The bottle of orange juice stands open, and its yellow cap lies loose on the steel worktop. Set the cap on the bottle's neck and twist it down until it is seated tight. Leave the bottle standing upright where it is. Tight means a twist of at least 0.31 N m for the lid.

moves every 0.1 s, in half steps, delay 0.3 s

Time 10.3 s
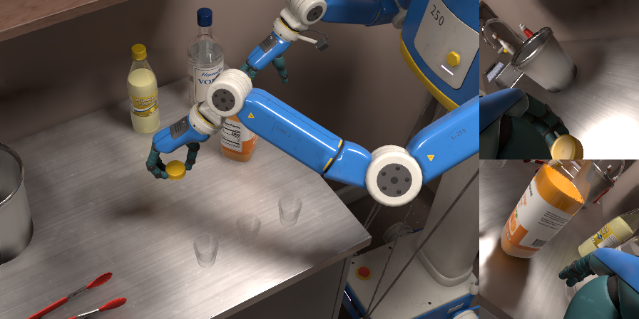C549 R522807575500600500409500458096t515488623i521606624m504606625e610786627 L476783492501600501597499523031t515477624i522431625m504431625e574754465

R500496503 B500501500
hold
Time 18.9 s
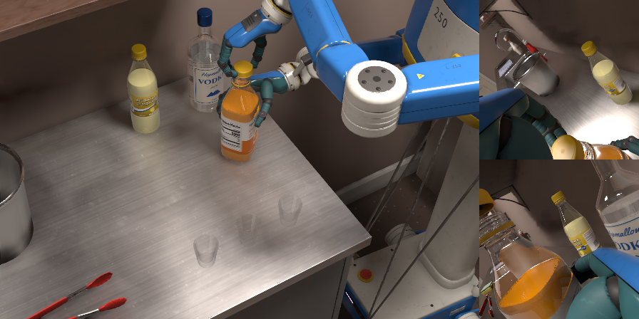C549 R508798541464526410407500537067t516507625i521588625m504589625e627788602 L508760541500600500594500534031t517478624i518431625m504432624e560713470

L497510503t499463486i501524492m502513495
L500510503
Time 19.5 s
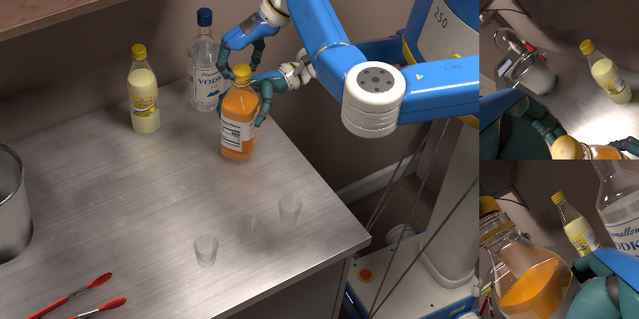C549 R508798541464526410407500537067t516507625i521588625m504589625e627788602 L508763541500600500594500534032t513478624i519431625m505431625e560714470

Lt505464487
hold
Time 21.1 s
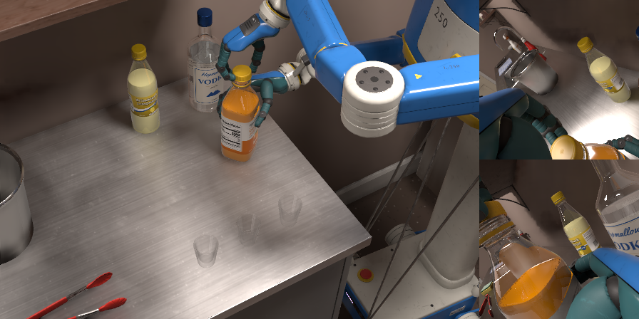C549 R509798541464526410407500538067t515507625i521588625m504589625e627788602 L508763542500600500594500535032t515478624i520431625m505431625e560715472

hold
hold
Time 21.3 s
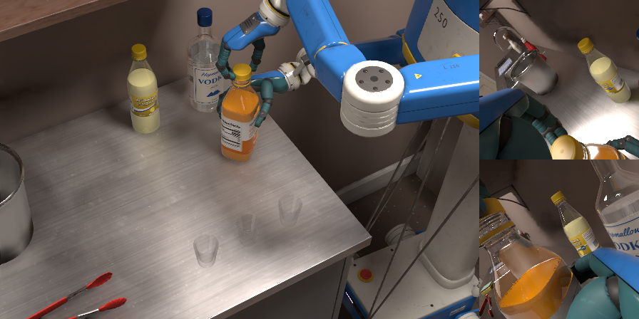C549 R509798542464526410407500538067t515507625i521588625m504589625e627788602 L508763542500600500594500535032t515478624i520431625m505431625e560715472

L501494499
L502492496501502501500
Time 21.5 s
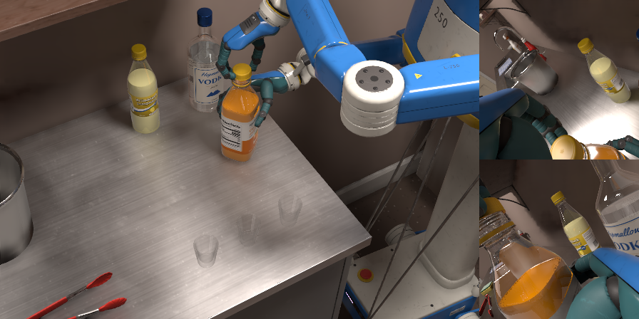C549 R509798541464526410407500538067t515507625i521588625m504589625e627788602 L508763542500600500594500535032t515478624i520431625m505431625e560715472

L502496496
L503504497
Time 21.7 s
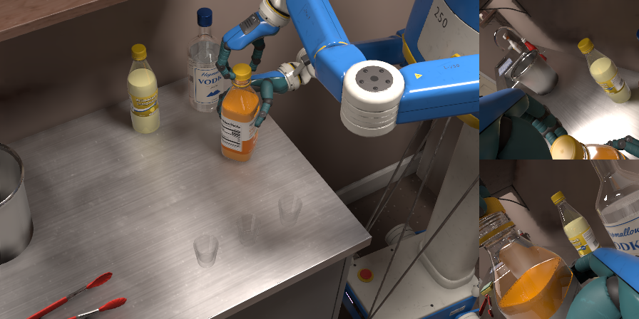C549 R509798541464526410407500538067t515507625i521588625m504589625e627788602 L508763542500600500594500535032t515478624i520431625m505431625e560715472

L503508500
L503510500
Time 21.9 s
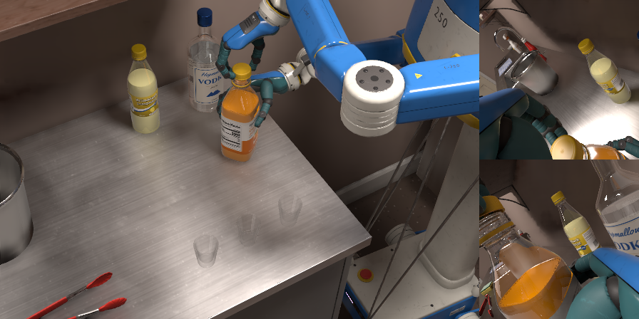C549 R508798541464526410407500538067t515507625i521588625m504589625e627788602 L508762542500600500594500534032t515478624i520431625m505431624e560714471

L501510499
L501508499t503463486
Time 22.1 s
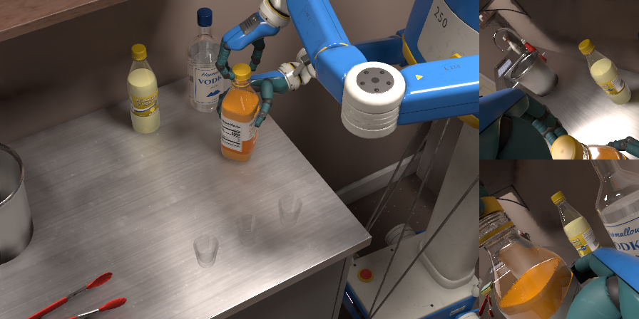C549 R508798541464526410407500538067t515507625i521588625m504589625e627788602 L508763542500600500594500534032t515478624i520431625m505431624e560715471

L503504500
Lm500513496
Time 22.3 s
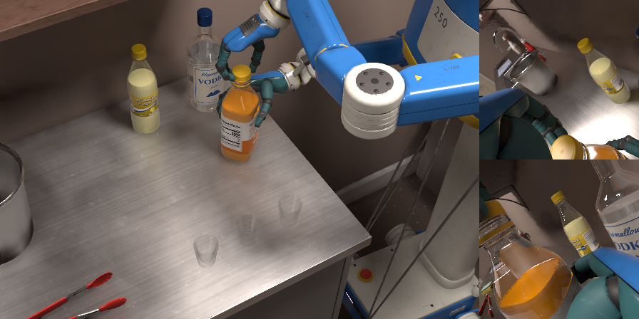C549 R508798541464526410407500538067t515507625i521588625m504589625e627788602 L508765542500600500594500534032t515478624i520431625m505431624e560716471

L501498499
hold
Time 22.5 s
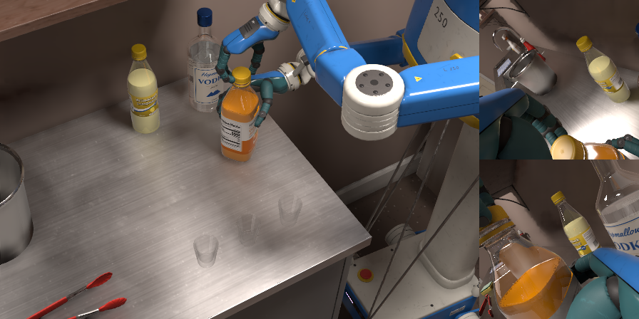C549 R508798541464526410407500538067t515507625i521588625m504589625e627788602 L508765542500600500594500534032t515478624i519431625m505431624e560716471

L501498499
hold
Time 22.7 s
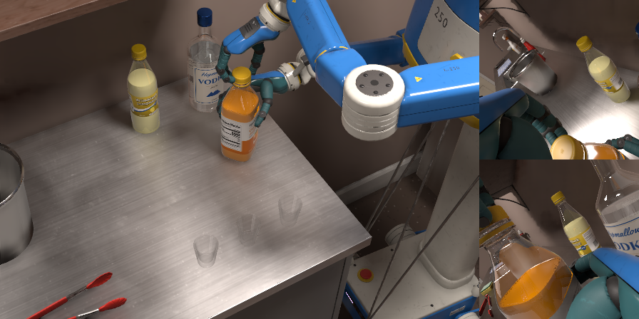C549 R508798541464526410407500538067t515507625i521588625m504589625e627788602 L508765542500600500594500534032t515478624i519431625m504431625e560716471

hold
hold
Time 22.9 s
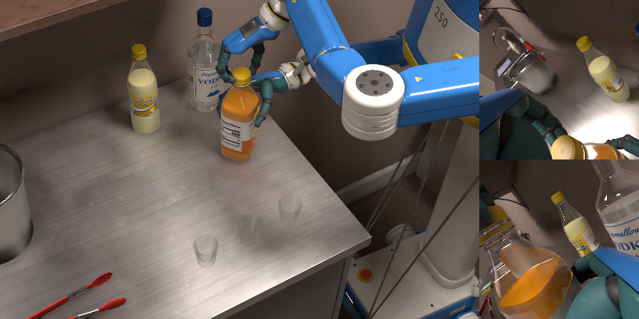C549 R508798541464526410407500538067t515507625i521588625m504589625e627788602 L508765542500600500594500534032t515478624i519431625m504431625e560716471

L503498500500504500500
L503498500500538500500
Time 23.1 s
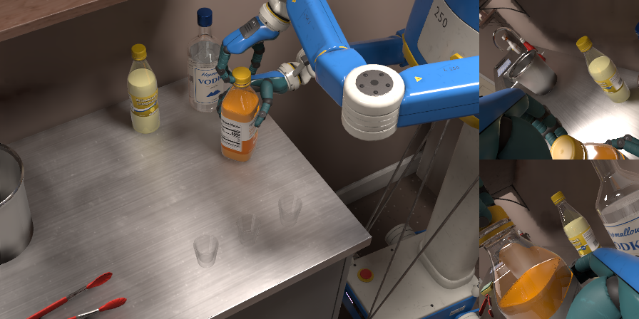C549 R508798541464526410407500538067t515507625i521588625m504589625e627788602 L508765542500600500594500534032t515478624i519431625m504431625e560716471

L506500500500578500500
L506500497501602499500
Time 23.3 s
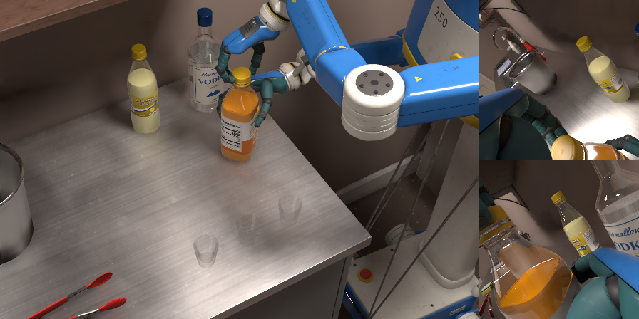C549 R508798541464526410407500538067t515507625i521588625m504589625e627788602 L508765542500600500594500534032t515478624i519431625m504431625e560716470

L507500496501606499500
L507500499501608499500
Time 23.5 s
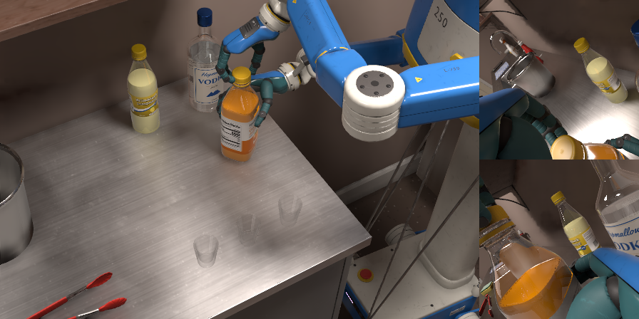C549 R508798542464526410407500538067t515507625i521588625m504589625e627788602 L508765542500600500600500509032t515478624i519431625m504431625e561716465

L507502499500610500500
L506502497500608500500
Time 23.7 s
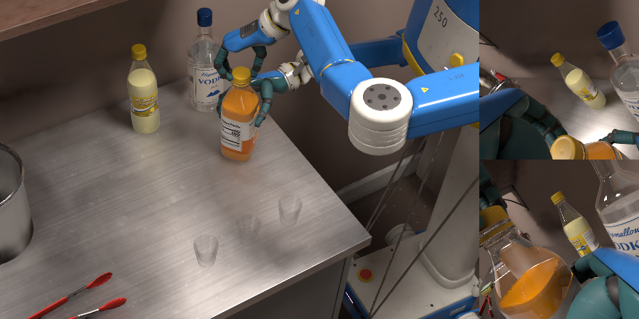C549 R509798541464526411407500538067t515507625i521588625m504589625e627788602 L508765542500600500596500474032t515478624i519431625m504431625e564717457

L504502496501608499500
L504504496501608499500t502464486
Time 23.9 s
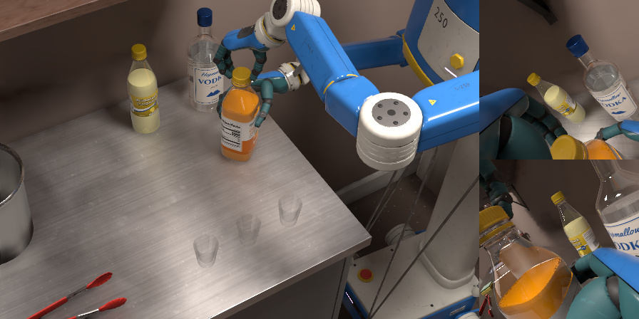C549 R509798541464526411407500538067t515507625i521588625m504589625e627788602 L508765542500600500585500448032t515478624i519431625m504431625e566718453

L504504496501608499500
L504504496499610499500
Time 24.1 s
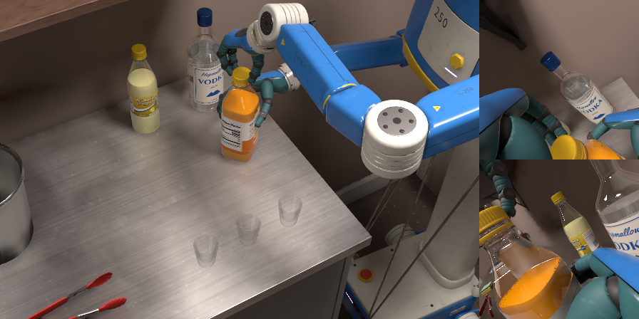C549 R509798541464526411407500538067t515507625i521588625m504589625e627788602 L509765541499600499560500420032t516478624i519431625m504431625e567719452

L503504497499610499500
L503504497499608499500
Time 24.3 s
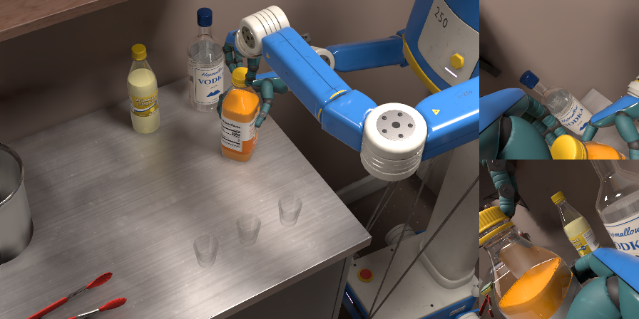C549 R509798541464526411407500538067t515507625i521588625m504589625e627788602 L509765541499600500519500402032t515478624i519431625m504431625e565722456

L503504497499580499500
L503504497499540499500
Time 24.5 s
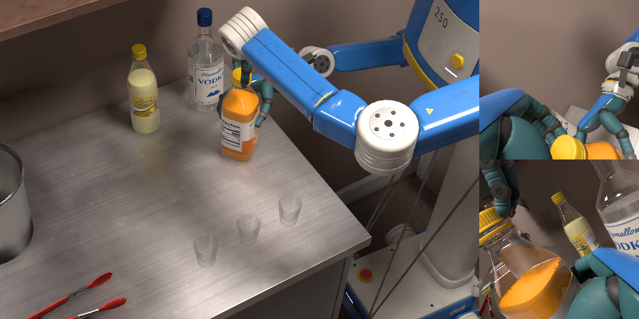C549 R509798541463526411407500538067t515507625i521588625m504589625e627788601 L509766541499600500481500402032t515478624i519431625m504431625e562724465

hold
Lt501464486i501525491
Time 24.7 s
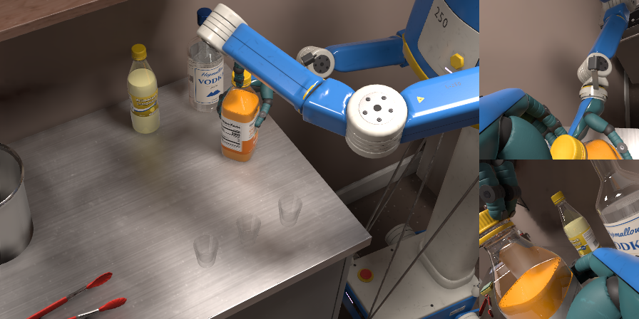C549 R509798541464526411407500538067t515507625i521588625m504589625e627788601 L509766541499600501456501410032t515478624i519431625m504431625e560722474

hold
L501498499500500500500
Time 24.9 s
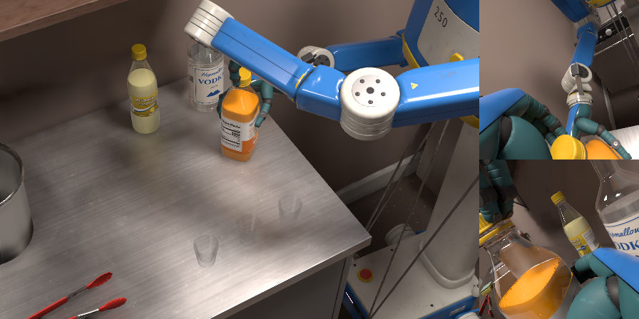C549 R509798541464526410407500538067t515507625i521588625m504589625e627788601 L509766541500600501448501414032t515478624i519431625m504431625e560722476

hold
hold
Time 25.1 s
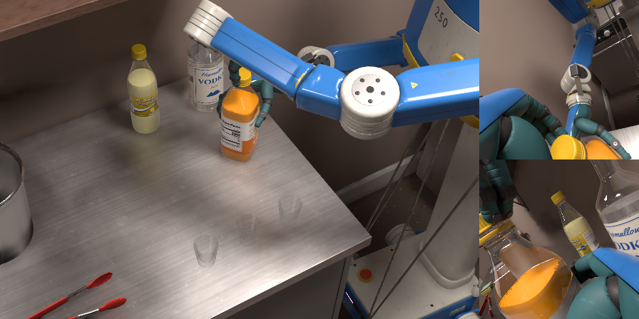C549 R509798541464526411407500538067t515507625i521588625m504589625e627788602 L509766541500600501448501414031t514478624i521431625m504431625e560722476

hold
L501498499500500500500
